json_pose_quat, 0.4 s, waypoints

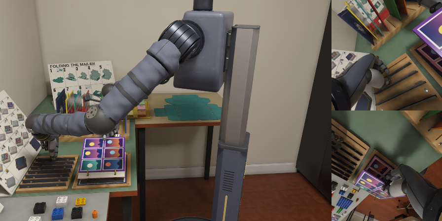R 405 137 100, -39 84 -37, 16 -33 -93, 0, tips 15 39 124, 24 54 126, 7 54 125, -10 43 56, -22 42 51. L 588 238 36, 0 -1 -100, -44 90 0, 3, tips 15 -33 124, 16 -60 125, 7 -43 74, -10 -40 66, -21 -40 59. Base. Camera -174 1056 631, 30 -89 -35, -94 -33 2
{"right": {"position": [0.405, 0.137, 0.100], "rotation": [0.550, -0.806, -0.182, 0.119], "gripper": 0.000, "thumb": [0.015, 0.039, 0.124], "index": [0.024, 0.054, 0.126], "middle": [0.007, 0.054, 0.125], "ring": [-0.010, 0.043, 0.056], "little": [-0.022, 0.042, 0.051]}, "left": {"position": [0.588, 0.238, 0.036], "rotation": [0.000, 0.225, -0.974, 0.002], "gripper": 0.003, "thumb": [0.015, -0.033, 0.124], "index": [0.016, -0.060, 0.125], "middle": [0.007, -0.043, 0.074], "ring": [-0.010, -0.040, 0.066], "little": [-0.021, -0.040, 0.059]}, "base": [0.000, 0.000, 0.000]}

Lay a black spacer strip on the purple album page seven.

{"right": {"position": [0.404, 0.136, 0.079], "rotation": [0.512, -0.831, -0.188, 0.111], "thumb": [0.017, 0.053, 0.119], "index": [0.022, 0.047, 0.123], "middle": [0.006, 0.049, 0.122], "ring": [-0.011, 0.042, 0.056]}, "left": {"position": [0.588, 0.237, 0.026], "rotation": [-0.001, 0.224, -0.975, 0.002], "little": [-0.021, -0.040, 0.060]}}
